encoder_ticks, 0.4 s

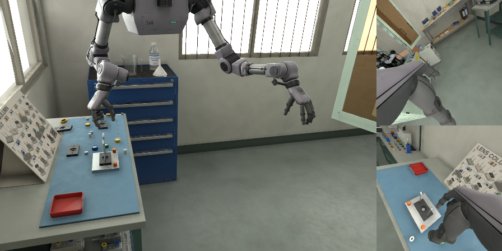R joints -40 7 132 -17 -78 89, 224 -342 174, 16 28 -95, 22 -95 -24, 36, tips 15 11 124, 24 82 126, 5 43 74, -11 41 66, -27 38 59. L joints 21 21 78 22 -63 -5, 592 425 198, 0 0 -100, -100 0 0, 96, tips 15 12 123, 26 -105 124, 5 -106 125, -16 -106 122, -40 -102 103. Torso joints 707. Base. Camera 1429 -627 703, -79 46 -41, 49 87 3
1593,2124,3548,1855,1157,3062,36,15,11,124,24,82,126,5,43,74,-11,41,66,-27,38,59,2289,2284,2937,2304,1329,1995,96,15,12,123,26,-105,124,5,-106,125,-16,-106,122,-40,-102,103,707,0,0,2048

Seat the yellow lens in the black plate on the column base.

1571,2229,3584,2024,1113,2938,36,15,11,124,23,82,126,5,43,74,-12,40,66,-27,38,59,2289,2284,2938,2303,1329,1995,96,15,12,123,26,-105,124,5,-106,125,-16,-106,122,-40,-102,103,707,0,0,2048
